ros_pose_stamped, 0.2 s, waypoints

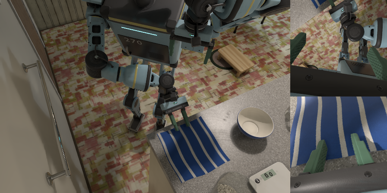R 431 298 933, 61 59 -53, 69 -72 0, 44. L 348 257 1266, 0 0 -100, 0 -100 0, 110. Camera 940 310 1819, -55 -20 -81, -34 94 0
right_pose: {position: {x: 0.4315, y: 0.2982, z: 0.9329}, orientation: {x: -0.812, y: -0.324, z: -0.450, w: 0.182}}
right_gripper: {position: 0.0442}
left_pose: {position: {x: 0.3481, y: 0.2566, z: 1.2660}, orientation: {x: 1.000, y: 0.001, z: 0.000, w: 0.000}}
left_gripper: {position: 0.1100}

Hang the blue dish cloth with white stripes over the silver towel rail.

right_pose: {position: {x: 0.4315, y: 0.2982, z: 0.9309}, orientation: {x: -0.814, y: -0.322, z: -0.447, w: 0.183}}
left_pose: {position: {x: 0.3480, y: 0.2565, z: 1.2660}, orientation: {x: 1.000, y: 0.001, z: 0.000, w: 0.000}}
